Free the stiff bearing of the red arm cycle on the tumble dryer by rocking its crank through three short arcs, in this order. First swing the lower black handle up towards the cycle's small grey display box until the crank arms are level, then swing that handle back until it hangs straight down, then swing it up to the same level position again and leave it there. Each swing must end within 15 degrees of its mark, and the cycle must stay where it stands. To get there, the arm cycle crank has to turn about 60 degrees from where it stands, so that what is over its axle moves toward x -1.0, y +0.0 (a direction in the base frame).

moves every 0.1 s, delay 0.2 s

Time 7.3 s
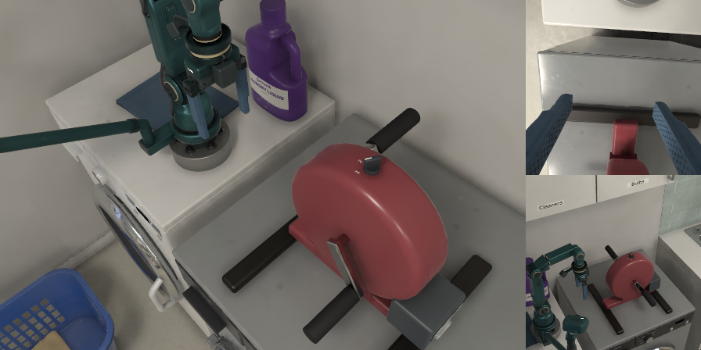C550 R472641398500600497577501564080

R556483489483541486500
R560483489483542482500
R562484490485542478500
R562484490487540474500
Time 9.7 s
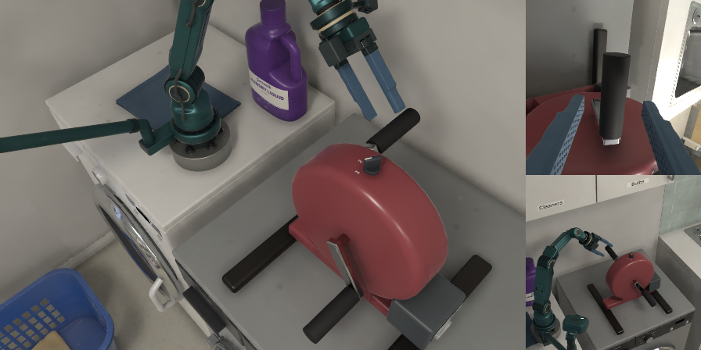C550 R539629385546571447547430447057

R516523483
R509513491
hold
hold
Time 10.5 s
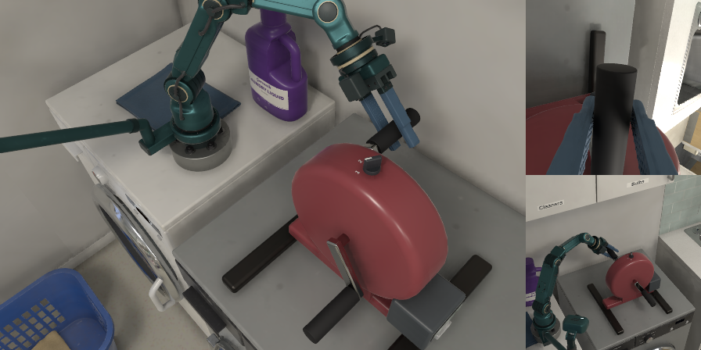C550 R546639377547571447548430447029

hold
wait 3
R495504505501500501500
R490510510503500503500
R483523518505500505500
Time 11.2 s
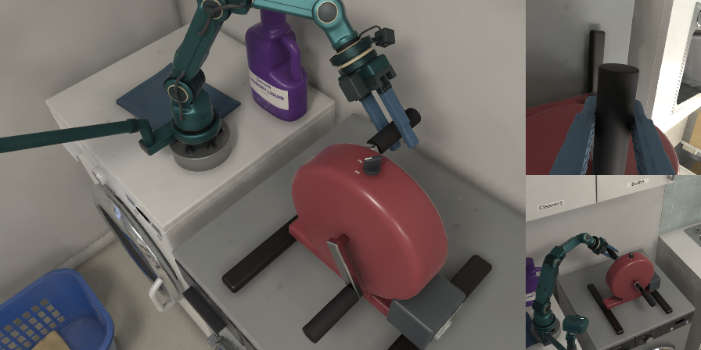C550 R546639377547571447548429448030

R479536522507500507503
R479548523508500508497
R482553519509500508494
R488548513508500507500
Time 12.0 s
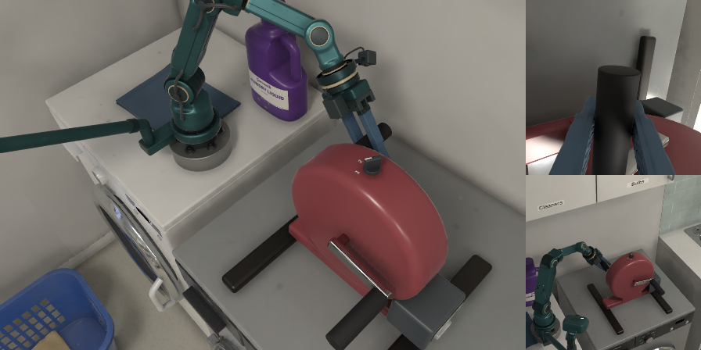C550 R538657386540580456554441441030

hold
hold
hold
hold
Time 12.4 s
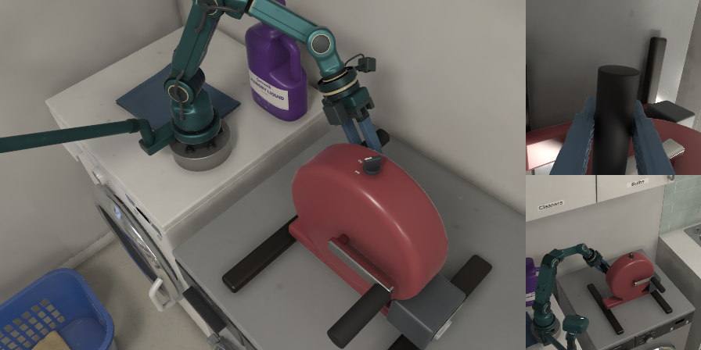C550 R538661386538582458556443439029

R499495500499500499500
R500489499498500499500
R502475497496500497500
R506462493494500495500
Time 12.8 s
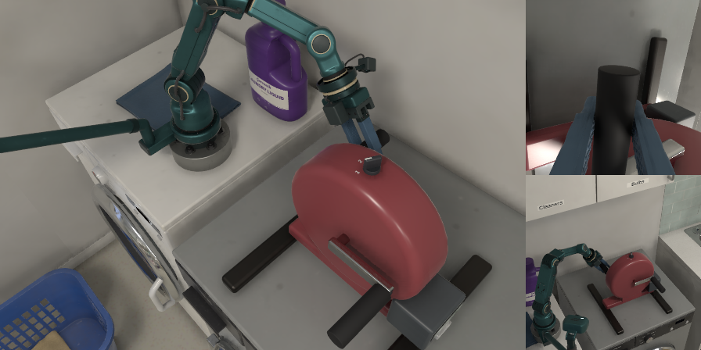C550 R538661386538582458556443439029

R512451487492500493500
R519447480491500491500
R526450472490500490500
R532457466490500490508
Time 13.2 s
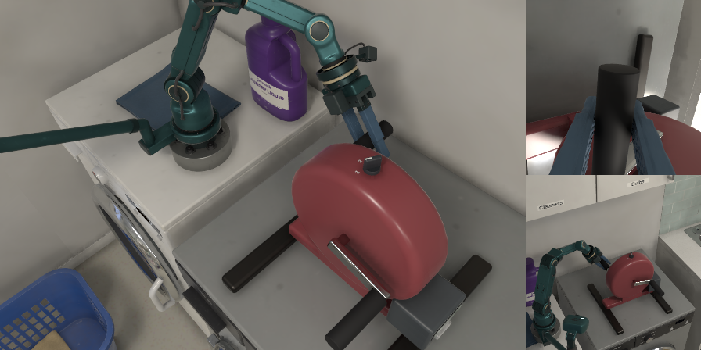C550 R539653385540580454554439441029

R535467462491500491500
R534476463492500492506
R529484469493500493508
R520492478495500495507
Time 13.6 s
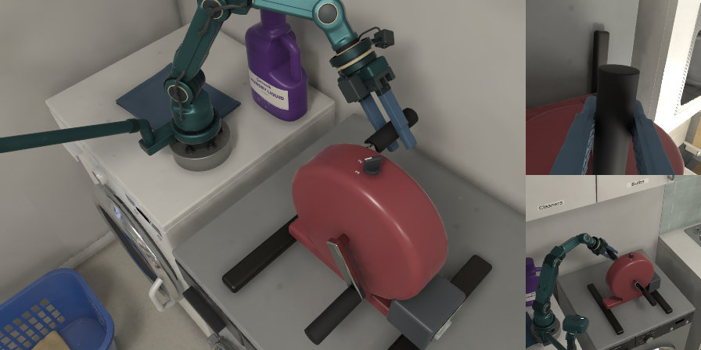C550 R547639376547571447548430447030

R512495487
R506497493498500498500
hold
hold
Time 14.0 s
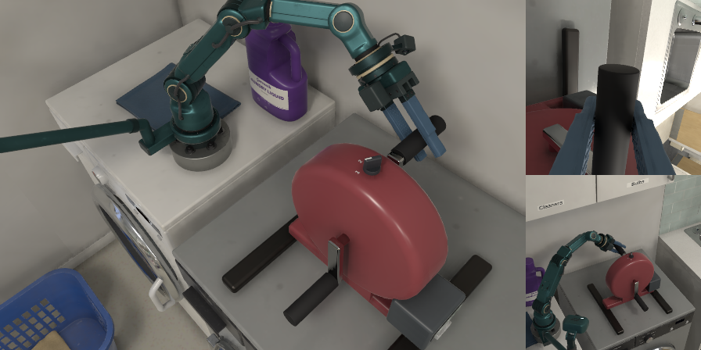C550 R554636368551565443544424452030

hold
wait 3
R496499503500500501500
R491500508501500502500
R482503518503500504500
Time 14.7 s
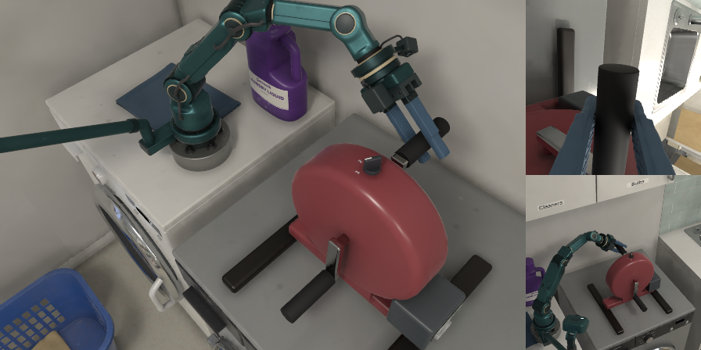C550 R555636367551564443543423453030

R473509528506500505500
R467519534508500507500
R465530537509500509500
R468541535509500509500
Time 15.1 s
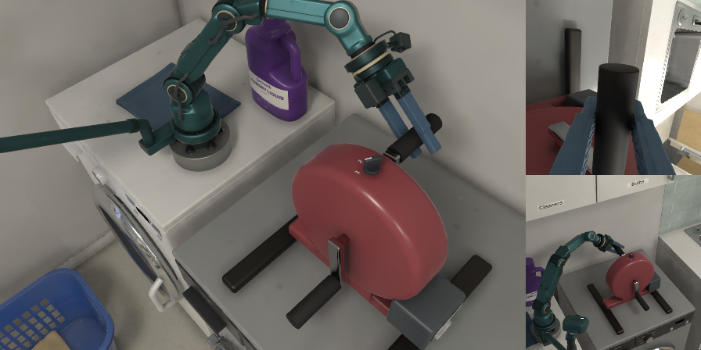C550 R551636371550566444545425451030

R472549531510500510500
R478553523509500509500
R484552516509500509500
R490543510507500507500
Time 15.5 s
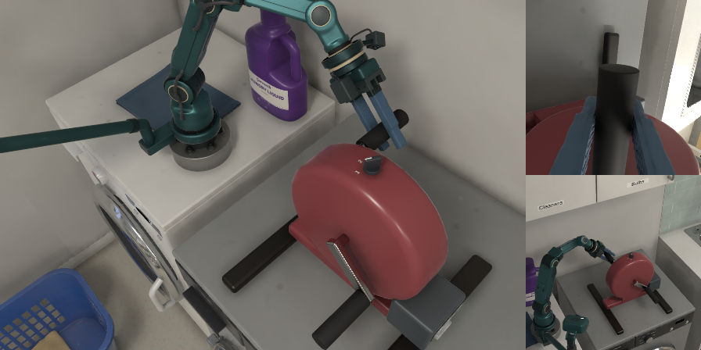C550 R542645382545575450550433445029

R494532505505500505500
R497519502
hold
R499504501
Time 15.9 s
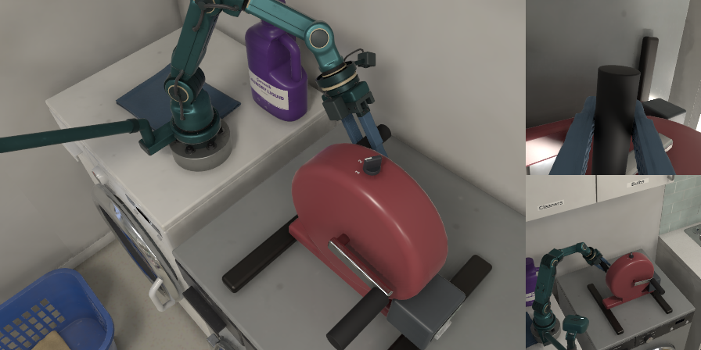C550 R538659386539581457555442440030

hold
hold
R499501501500500501500
hold
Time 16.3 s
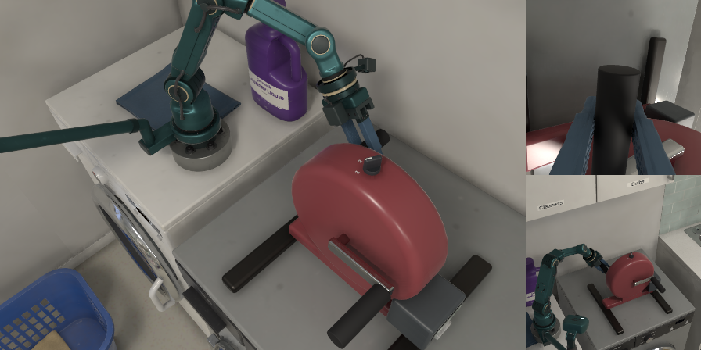C550 R538662386538582458555443439029

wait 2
R499500501500500500531
hold
R498498502500500500540
R496492504500500500520
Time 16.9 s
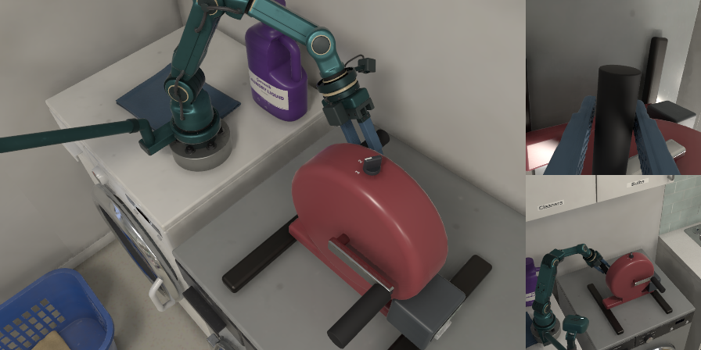C550 R537662386537583458556444439050

R493484508
R487471514
R482460520
R478452524
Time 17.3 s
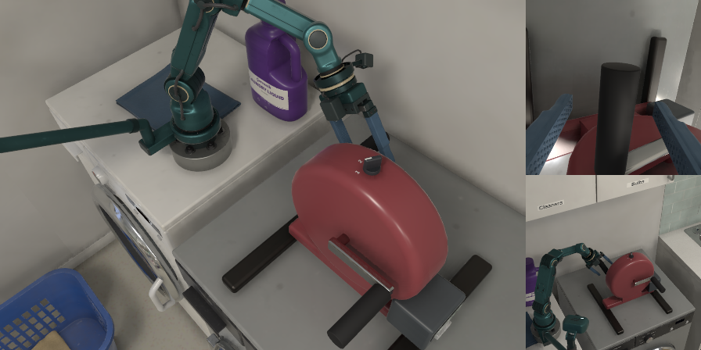C550 R537660388538582458556443439080

R477451525
R480459521
R485469516
R491482509
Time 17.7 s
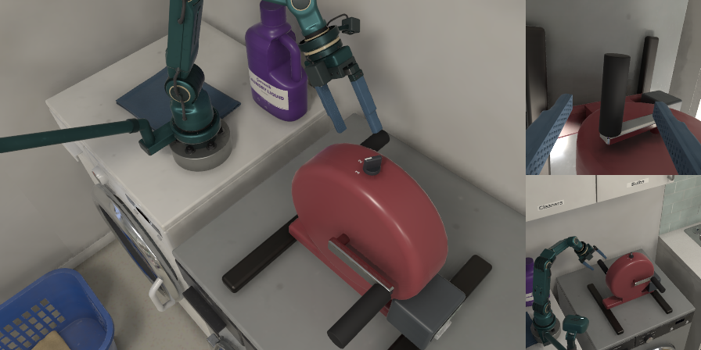C550 R530644395538582458555443439080

hold
R498497502
hold
hold
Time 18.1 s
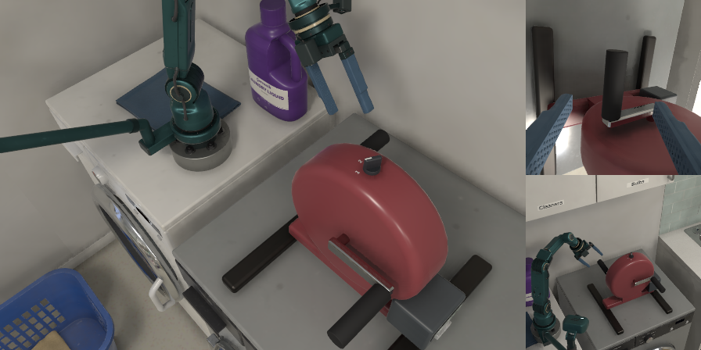C550 R527638399538583458556443439080

hold
hold
hold
hold
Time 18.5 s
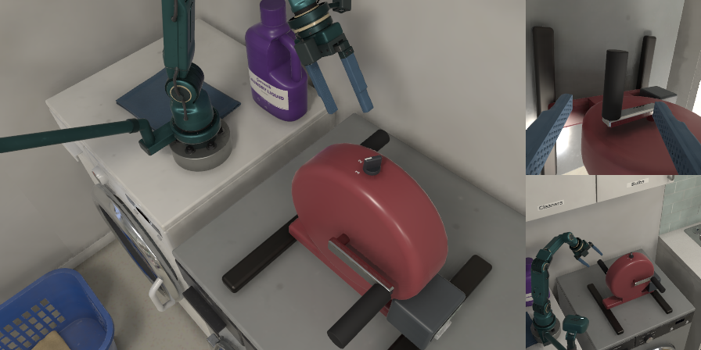C550 R527638399538583458556444439080

hold
hold
hold
hold
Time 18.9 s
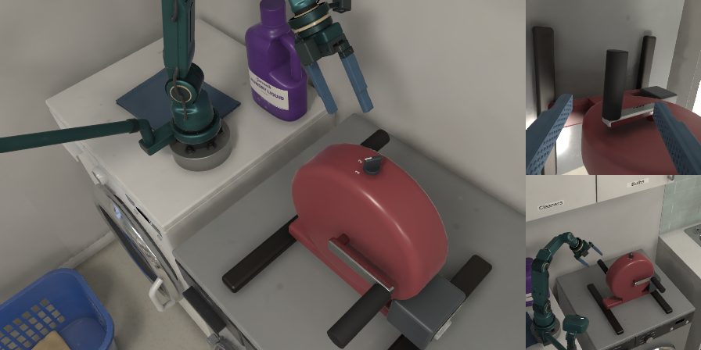C550 R527638399538583458556444439080

done
